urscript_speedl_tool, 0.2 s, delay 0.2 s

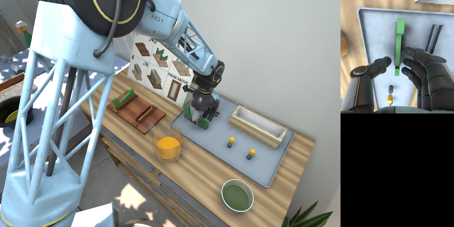R 116 695 532, 0 100 0, 63 0 78, 30, tips 0 -27 175, 30 26 178, 0 26 178, -30 24 178. Base. Camera 756, -3 78 63, 100 4 0

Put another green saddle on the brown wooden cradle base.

speedl(in_tool([0.000, 0.000, 0.005, 0.00, 0.00, 0.00]), a=5)
rq_move(210)
set_thumb([0.000, -0.008, 0.007])
set_index([0.000, -0.006, -0.003])
set_middle([0.000, -0.009, 0.001])
set_ring([0.000, -0.001, 0.002])
set_base([0.000, 0.000, 0.00])
